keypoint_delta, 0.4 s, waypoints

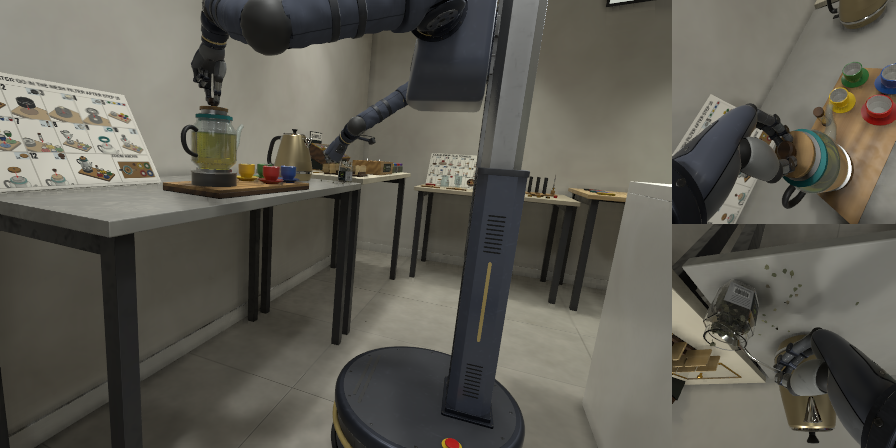R -27 7 1643, -44 5 89, -26 95 -19, 0, tips 14 42 124, 23 53 125, 6 54 125, -10 43 56, -22 42 51. L -333 -119 1033, 0 100 0, 51 0 -86, 20, tips 16 -29 124, 24 -63 125, 6 -65 125, -10 -43 56, -22 -41 51. Base. Camera 931, 1 19 98, 100 -7 0

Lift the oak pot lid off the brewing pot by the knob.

R494502496499498500503500502t503516494i498492496m500493497r500500500l500500500 L500500500493500513508500487t502481494i499508498m501511495r500500500l500500500
